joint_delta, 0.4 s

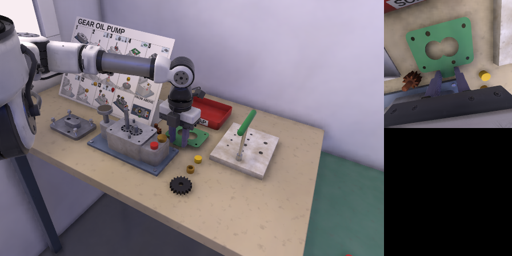R joints -53 83 98 115 100 86 -62, 676 -39 21, 0 0 -100, -2 -100 0, 31. Torso joints 667. Base. Camera 124 -336 517, 74 34 -58, 46 -88 7

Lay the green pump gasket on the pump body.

R501508488502488507499497
